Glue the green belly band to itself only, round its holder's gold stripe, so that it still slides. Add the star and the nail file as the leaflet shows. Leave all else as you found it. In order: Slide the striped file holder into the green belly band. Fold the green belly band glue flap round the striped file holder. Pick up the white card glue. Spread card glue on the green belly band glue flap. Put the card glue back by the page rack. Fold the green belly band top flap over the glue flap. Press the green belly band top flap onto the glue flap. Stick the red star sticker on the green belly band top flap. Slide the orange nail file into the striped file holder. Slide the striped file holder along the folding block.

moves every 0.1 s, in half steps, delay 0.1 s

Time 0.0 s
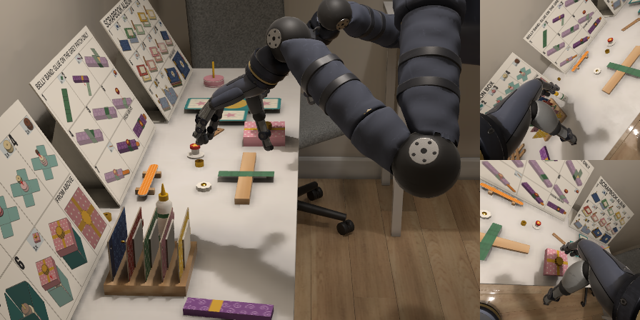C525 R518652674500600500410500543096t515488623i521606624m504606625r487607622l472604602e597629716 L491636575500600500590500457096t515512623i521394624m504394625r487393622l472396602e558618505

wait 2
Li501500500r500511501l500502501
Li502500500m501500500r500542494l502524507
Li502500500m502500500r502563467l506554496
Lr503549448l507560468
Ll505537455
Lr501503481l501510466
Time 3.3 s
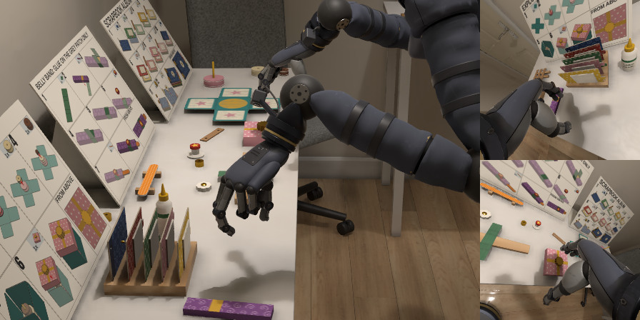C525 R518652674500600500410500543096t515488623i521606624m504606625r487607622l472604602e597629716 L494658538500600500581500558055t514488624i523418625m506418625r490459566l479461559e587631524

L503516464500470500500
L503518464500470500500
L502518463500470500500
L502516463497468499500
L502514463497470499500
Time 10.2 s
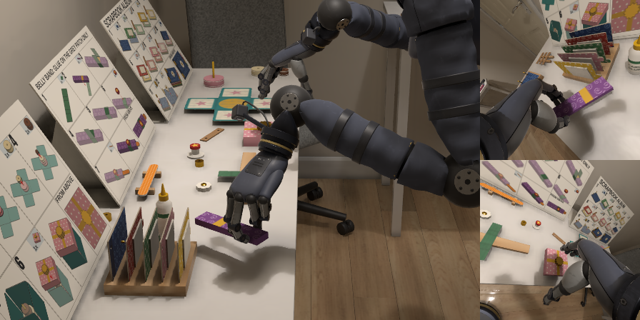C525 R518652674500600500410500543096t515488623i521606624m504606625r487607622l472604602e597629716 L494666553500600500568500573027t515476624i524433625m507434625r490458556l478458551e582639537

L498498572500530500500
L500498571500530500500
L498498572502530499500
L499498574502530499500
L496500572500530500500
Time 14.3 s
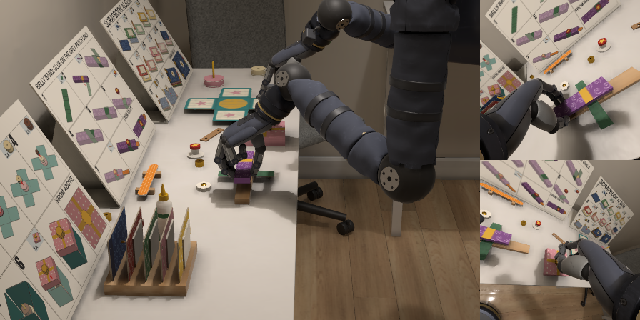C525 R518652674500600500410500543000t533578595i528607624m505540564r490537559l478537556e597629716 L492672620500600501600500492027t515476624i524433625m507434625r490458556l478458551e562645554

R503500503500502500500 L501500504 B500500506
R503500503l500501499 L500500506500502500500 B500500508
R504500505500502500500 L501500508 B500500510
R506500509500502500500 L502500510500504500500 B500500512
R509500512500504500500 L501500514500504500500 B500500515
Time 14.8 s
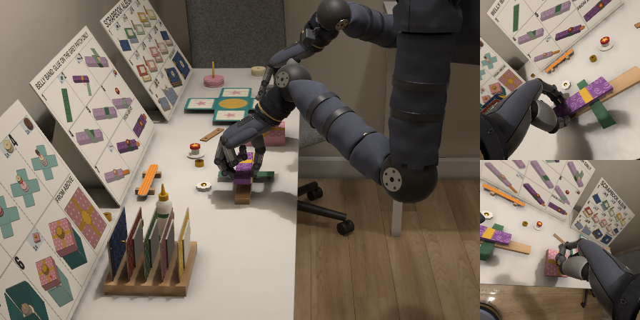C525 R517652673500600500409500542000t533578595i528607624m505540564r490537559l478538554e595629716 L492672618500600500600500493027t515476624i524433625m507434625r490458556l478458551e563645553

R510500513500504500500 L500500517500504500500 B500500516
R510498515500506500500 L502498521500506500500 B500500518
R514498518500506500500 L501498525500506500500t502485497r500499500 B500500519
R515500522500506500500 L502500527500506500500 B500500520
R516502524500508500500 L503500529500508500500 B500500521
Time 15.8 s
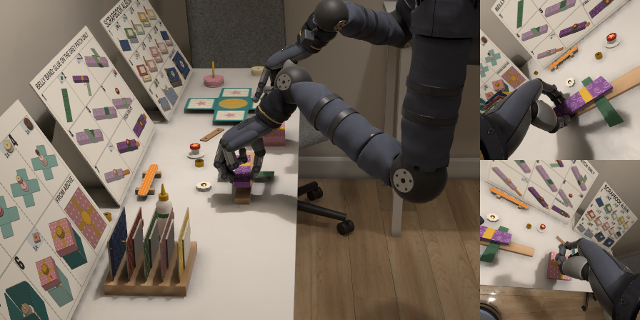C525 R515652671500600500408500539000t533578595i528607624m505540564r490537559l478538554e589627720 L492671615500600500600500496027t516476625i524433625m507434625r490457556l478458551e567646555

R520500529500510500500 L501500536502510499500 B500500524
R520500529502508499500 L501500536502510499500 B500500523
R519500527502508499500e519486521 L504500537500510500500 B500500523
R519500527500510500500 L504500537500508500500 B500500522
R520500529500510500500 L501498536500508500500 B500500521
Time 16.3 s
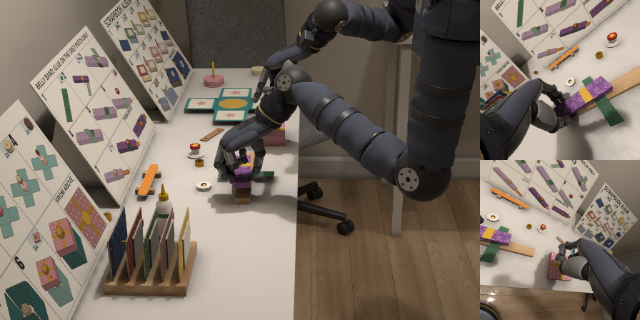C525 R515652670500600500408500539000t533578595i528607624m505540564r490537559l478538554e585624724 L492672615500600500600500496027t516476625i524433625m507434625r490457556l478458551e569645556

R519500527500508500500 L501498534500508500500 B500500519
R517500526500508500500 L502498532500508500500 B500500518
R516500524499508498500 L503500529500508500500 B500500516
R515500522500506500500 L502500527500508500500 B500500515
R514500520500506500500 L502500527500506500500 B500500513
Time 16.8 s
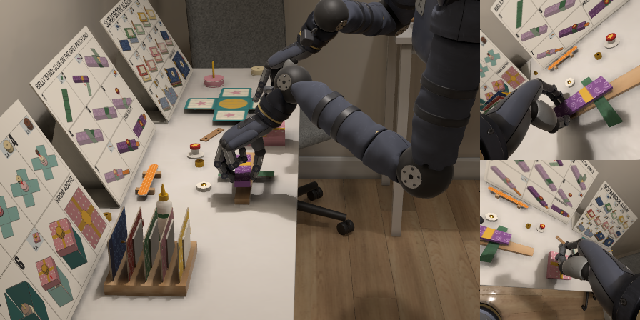C525 R516652671500600500408500540000t533578595i528607624m505540564r490537559l478538554e584620727 L492671616500600500600500495027t516476625i524433625m507434625r490457556l478458551e570645558

R514500518500506500500 L502500523500506500500 B500500511
R511500517500506500500 L502500521500506500500 B500500508
R510500513 L500500517t500485496i500506499m499507498 B500500506
R508500510502502499500 L501500514502502499500 B500500504
R506500509502502499500 L502500510503502501500
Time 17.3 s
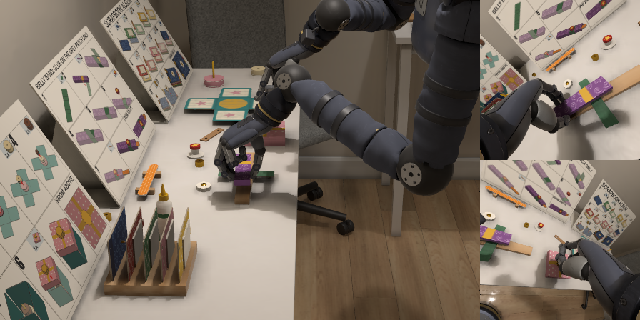C525 R517652673500600500409500541000t533578595i528607624m505540564r490537559l478538554e584618729 L492672618500600500600500494027t516475624i524433626m506433625r490457556l478458551e571645560

R505500507500504500500 L501500508501504502500
R504500505 L500500506
R503500503
hold
hold
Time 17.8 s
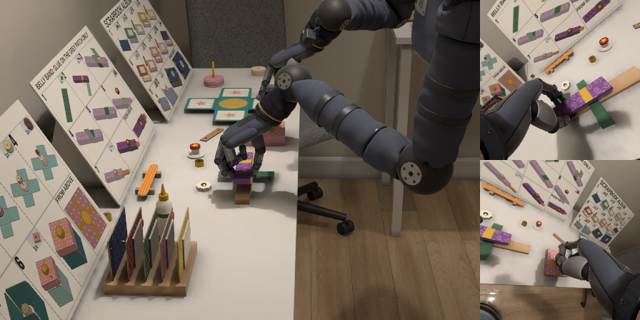C525 R517652674500600500409500542000t533578595i528607624m505540564r490537559l478538554e585617730 L492672619500600501600500492027t515475624i524433626m506433625r490457556l478458551e571645560

Ri496506497
Ri495508496
Ri497508496
Ri500508496
Ri501508496 Lt501487497i499508498m500508497
Ri501508496
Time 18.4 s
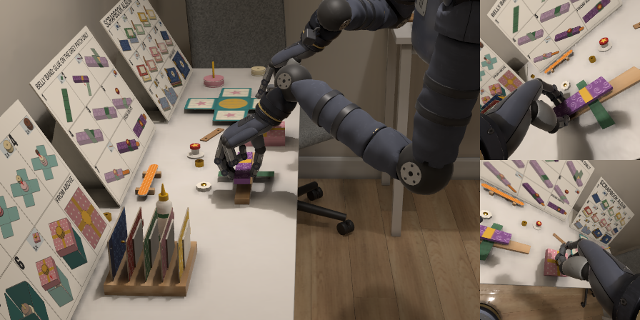C525 R517652674500600500409500542000t533578595i524612622m505540564r490537559l478538554e585617730 L492672619500600501600500492027t515475624i524433626m506433625r490457556l478458551e571645560

Ri501508496
Ri500507496
Ri500507496
Ri500507495
Ri501507495
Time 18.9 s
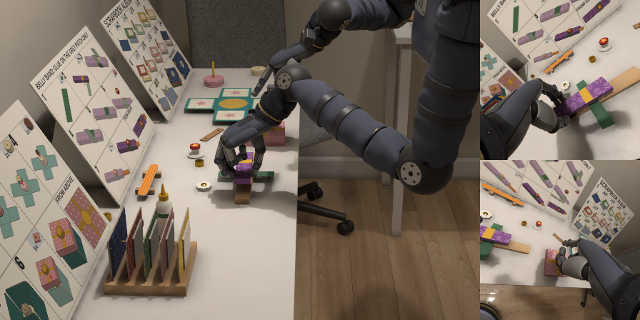C525 R517652674500600500409500542000t533578595i524622616m505540564r490537559l478538554e585617730 L492672619500600501600500492027t516476624i524433626m506433625r490457556l478458551e571645560

Ri501507495
Ri501507495
R502500499500498500500i501507495 Le493500494
R502502499499494498500i501506495
R505506496501488497500i501506494 L500500500e486498486
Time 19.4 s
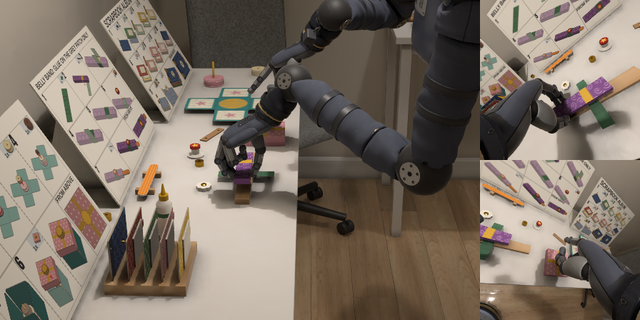C525 R518652674500600500409500541000t533578595i526631610m505540564r490537559l478538554e585617730 L492672619500600500600500492027t516476624i524433626m506433625r490457556l478458551e570645559

R506508493501484497500i500506494 L500502500e483496483
R508510493502478495500i500506494 Le485496482
R510512492502472493500i500506494 L500502500e486496486
R509512490502470493500i501506494 L500502500e486496486
R507512491502470493500i501506494 L500504500e488498485
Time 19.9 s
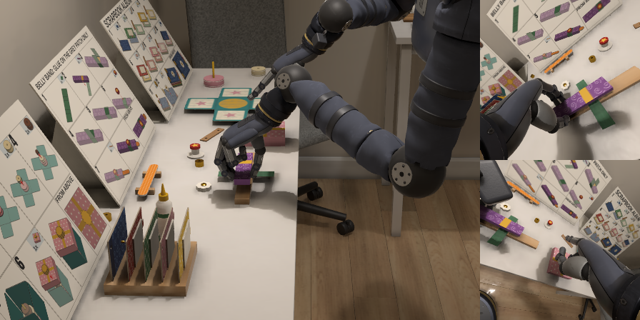C525 R520655672505600502402504520000t533578595i526635606m505540564r490537559l478538554e586613734 L492672619499600501600501492027t516476624i524433626m506433625r490457556l478458551e566644555

R506512489502470493500i501506494 L500504500502502499500e488498485
R509510490501470491500i501506494 Le486496486
R509510490501470491500i501505494 L503502501e486494486
R509512490500472494500i500504494 Le487496488
R510512487500472494500i500504495 L501504502
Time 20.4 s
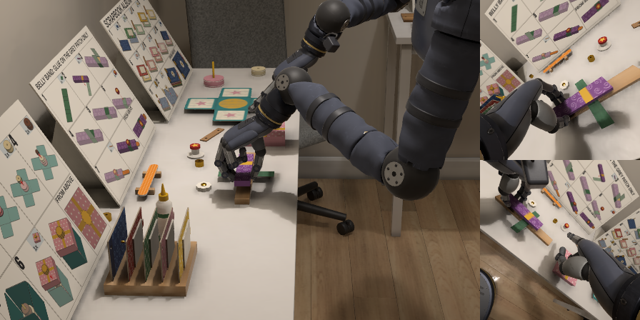C525 R522658669511599506401511492000t533578595i527642599m505540564r490537559l478538554e586608737 L492673619500600501600500491027t516476624i524433626m506433625r490457556l478458551e562643552

R510512487502470493500i500504495
R509512490502470493500 L500502500
R507512491502470493500 L501504497
R507512491502470493500
R509512490502470493500 L500504500
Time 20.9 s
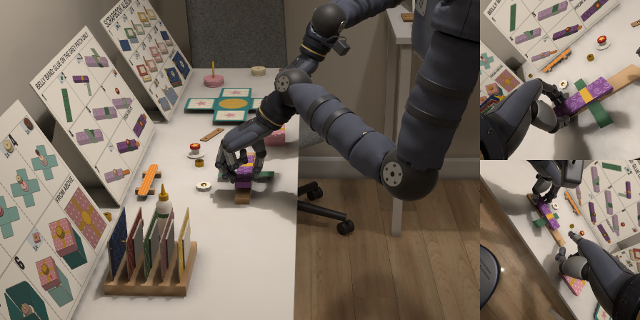C525 R525662667515598511408518465000t533578595i527645596m505540564r490537559l478538554e584606738 L492674619500600501600500491027t516476624i524433626m506433625r490457556l478458551e562643551

R508512488502470493500
R508514488502470493500 L501504502500502500500
R508514488500470494500
R509514490500472494500 L500504500
R510512492502472493500 L500504500502500499500
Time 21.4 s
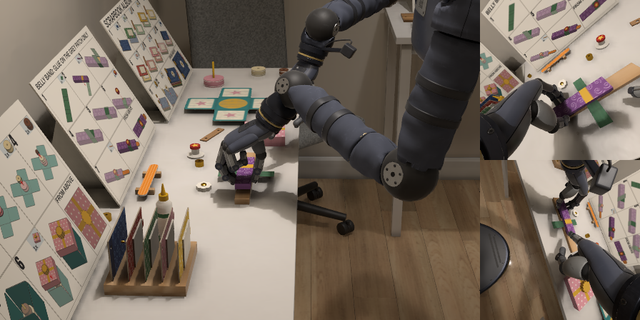C525 R527665664517597517423524441000t533578595i527645596m505540564r490537559l478538554e581606737 L492675619500600501600500491027t516476624i524433626m506433625r490457556l478458551e562643551

R510510492502472493500
R508510493502476493500 L499502498
R506508493500480496500
R505504496501486497500 L500502500
R503500497501492497500
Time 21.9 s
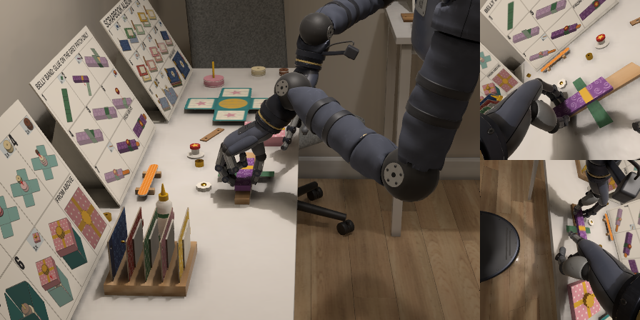C525 R529668662518596522438529427000t533578595i527645596m505540564r490537559l478538554e578607736 L492676619500600502600500491027t516476624i524433626m506433625r490457556l478458551e563643551

hold
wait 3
L500502500
L500504500
L500504500
L503502501
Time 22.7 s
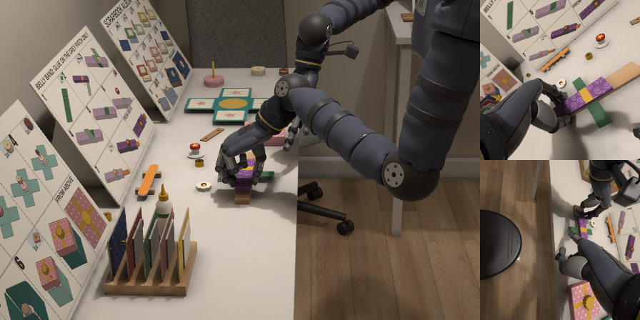C525 R529667662519596523439529426000t533578595i527645596m505540564r490537559l478538554e577607736 L492676619500600502600500491027t516476624i524433626m506433625r490457556l478458551e563643551

L503502501
hold
hold
hold
R500502500
R501506497500502500500
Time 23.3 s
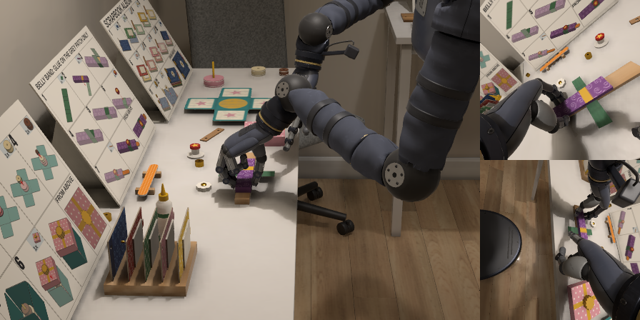C525 R529667662519596523439529426000t533578595i527645596m505540564r490537559l478538554e577607736 L492677620500600502600500491027t516476624i524433626m506434625r490457556l478458551e563643551

R502510495
R503512492500504500500
R503516490500508500500
R504520488500508500500
R503522486500508500500
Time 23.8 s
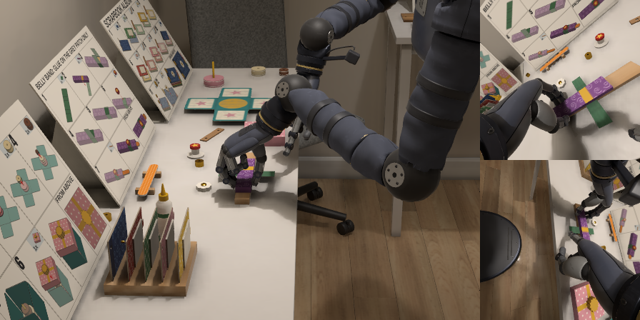C525 R530671660520596522436529429000t533578595i527645596m505540564r490537559l478538554e578610734 L492677620500600502600500491027t516476624i524433626m506434625r490457556l478458551e563643551

R501522487500508500500
R499522487500508500500
R499522486500508500500
R498520484501508502500 Li498508498
R496518484501508502500
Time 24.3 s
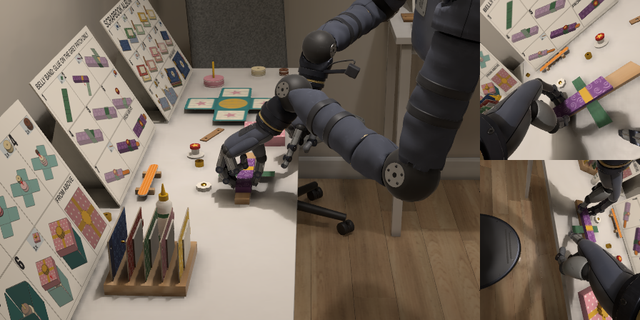C525 R530677656521596520431530434000t533578595i527645596m505540564r490537559l478538554e578616730 L492677620500600502600500491027t516476624i524433626m506434625r490457556l478458551e563643551

R497516486500506500500
R498512490500506500500
R497508493
hold
hold
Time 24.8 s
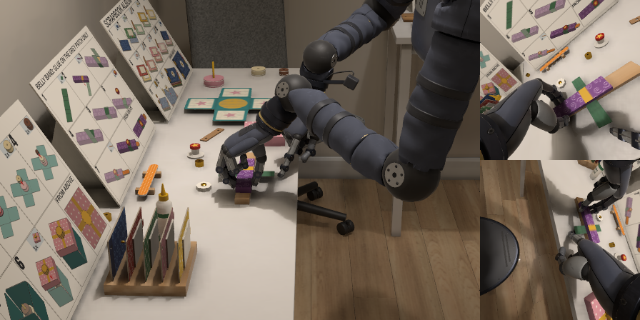C525 R529680653522596519428529438000t533578595i527645596m505540564r490537559l478538554e578619727 L492677620500600502600500491027t515476624i523433626m506434625r490457556l478458551e563643551

R500500500
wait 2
R497500499
R493500498
R493500498
R493498498
R493498498
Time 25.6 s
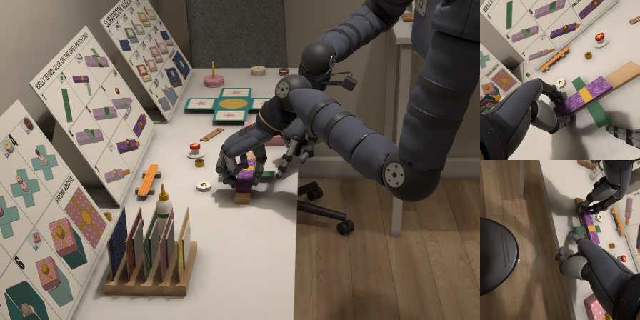C525 R528681653522596520428529438000t533578595i527645596m505540564r490537559l478538554e577619727 L492677620500600502600500491027t515476624i523433626m506434625r490457556l478458551e563643551

R495496498
R497494499
R499492498
R498490501
R498490501
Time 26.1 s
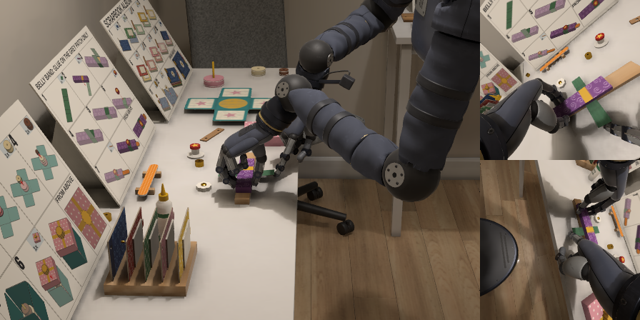C525 R527679653522596519428529438000t533578595i527645596m505540564r490537559l478538554e576619727 L492677620500600502600500491027t515476624i523433626m506434625r490457556l478458551e563643551

R498490501
R497488499
R496488500
R494488500
R490488502
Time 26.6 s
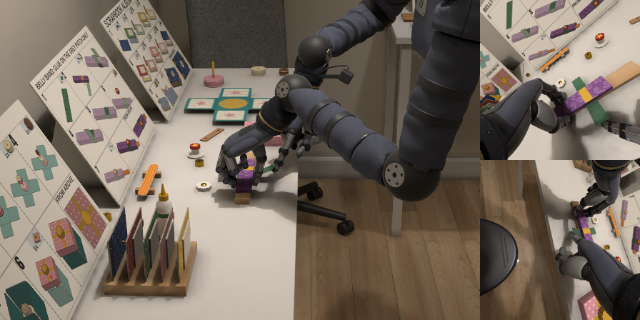C525 R526676653522596519428529438000t533578595i527645596m505540564r490537559l478538554e575618727 L492677620500600502600500491027t515476624i523433626m506434625r490457556l478458551e563643551

R487488501
R487488501
R489490500
R492492501
R492494501
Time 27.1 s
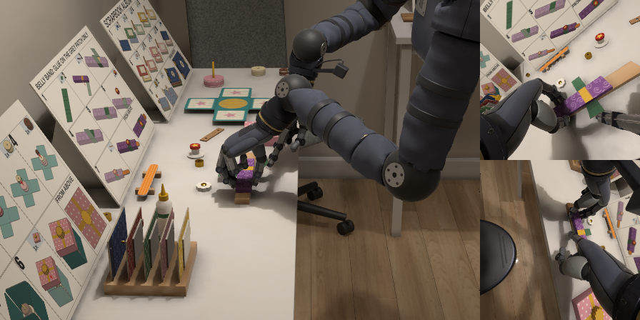C525 R523673653522596519428529438000t533578595i527645596m505540564r490537559l478538554e573617727 L492677620500600502600500491027t516476624i523433626m506434625r490457556l478458551e563643551

R494496502
hold
R500500500
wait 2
R498504501
R496508501500496500500
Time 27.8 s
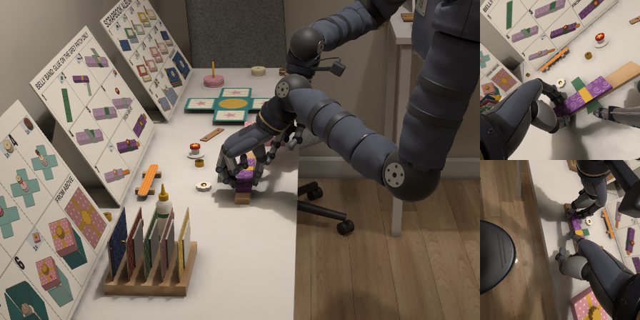C525 R522673653522596519428529438000t533578595i527645596m505540564r490537559l478538554e572617727 L492677620500600502600500491027t516476624i523433626m506434625r490457556l478458551e563643551

R491512506500492500500
R486512508498488501500 Lt500486497
R484514508500486500500
R484514508500486500500
R483512507500486500500
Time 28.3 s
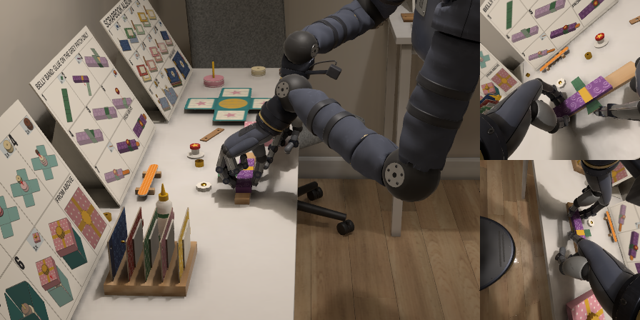C525 R519676655520596521434529431000t533578595i527645596m505540564r490537559l478538554e571617727 L492677620500600502600500491027t515476624i523433626m506434625r490457556l478458551e563643551

R483510507500486500500
R483508507500486500500
R481506507500486500500
R481502505498488501500
R481496505498488501500
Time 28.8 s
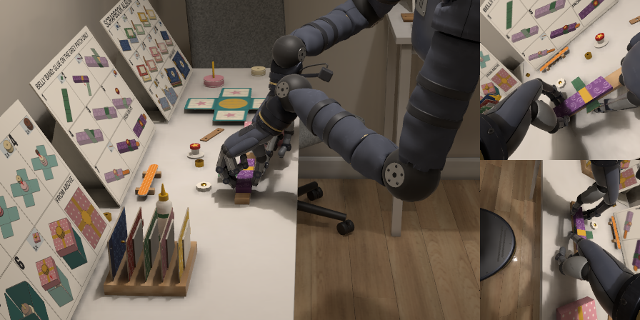C525 R514678657517596524444529423000t533578595i527645596m505540564r490537559l478538554e567615726 L492677620500600502600500491027t515476624i523434626m506434625r490457556l478458551e563643551

R483494507500486500500
R485496506500486500500
R487496505500488500500
R488494503500490500500
Ri501503495
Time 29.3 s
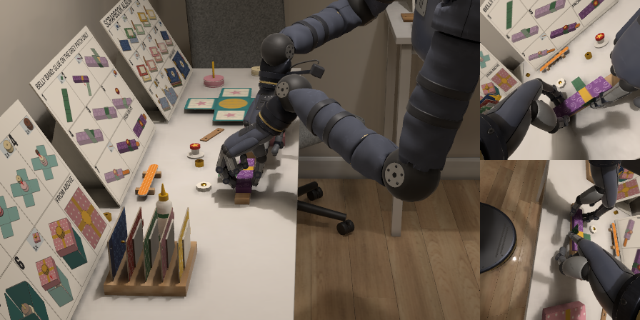C525 R510677659514596525453529416000t533578595i527645596m505540564r490537559l478538554e564614726 L492677620500600502600500491027t515476624i523434626m506434625r490457556l478458551e563643551

Ri501505493
R500500500
Ri500505493
Ri499504493
Ri498502497
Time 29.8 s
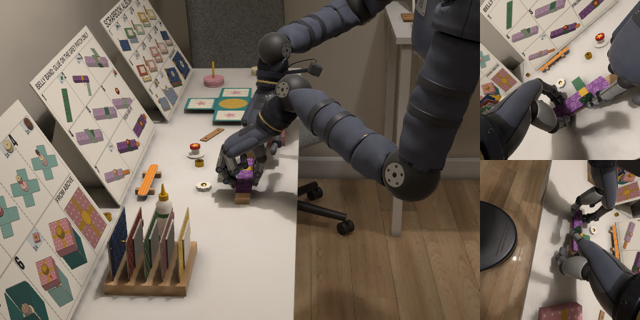C525 R509677659514596525455529416002t533578595i528649589m505540564r490537559l478538554e564614726 L492677620500600502600500491027t515476624i523433626m506434625r490457556l478458551e563643551

hold
R503498501i497500500
R506496504i497497504
R511494511i498494508
R513492516500500500500i500492510
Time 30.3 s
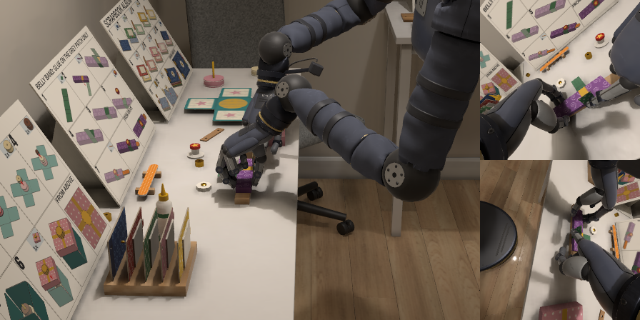C525 R510676659514596525455529416001t533578595i525648591m505540564r490537559l478538554e565613727 L492677620500600502600500491027t515476624i523434626m506434625r490457556l478458551e563643551

R510486524500494500500i501495506
R504482531500488500500i502499502
R492478533500484500500i501501499
R481478533500484500500
R474482532502484499500i500501498
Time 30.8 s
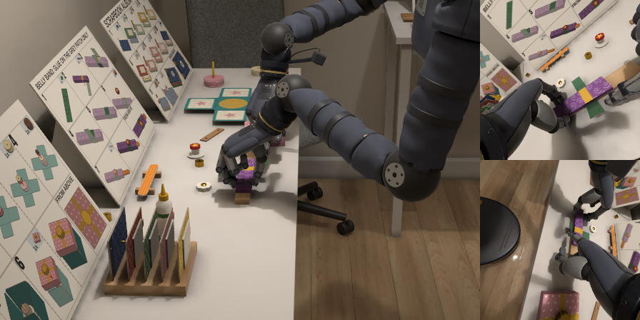C525 R510672667511596526462529412000t533578595i527643598m505540564r490537559l478538554e567608732 L492677620500600502600500491027t515476624i523434626m506434625r490457556l478458551e563643551

R470488527502482499500i501504494
R466492518500480500500e475488497
R462496513500480500500
R461498509500480500500
R459498505500478500500i500503496
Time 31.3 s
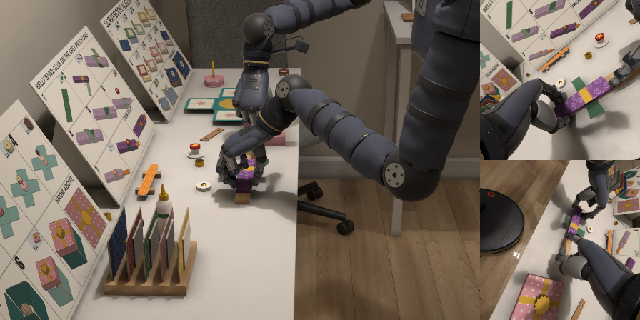C525 R501670673506596529479529407000t533578595i527643598m505540564r490537559l478538554e560605731 L492677620500600502600500491027t515476624i523434626m506434625r490457556l478458551e563643551

R456496502500478500500
R455498500500480500500
R457498500500480500500
R459498499500478500500
R457500495500478500500
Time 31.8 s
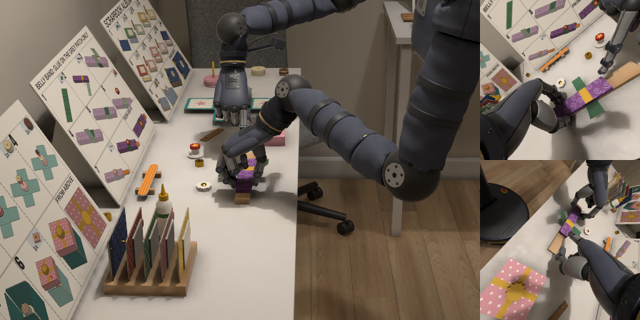C525 R489669673501596529498529404000t533578595i527644596m505540564r490537559l478538554e550606724 L492677620500600502600500491027t515476624i523434626m506434625r490457556l478458551e563643551

R458502493500480500500
R460502492500480500500
R460500492501480502500
R460502490501480502500
R459502488500480500500
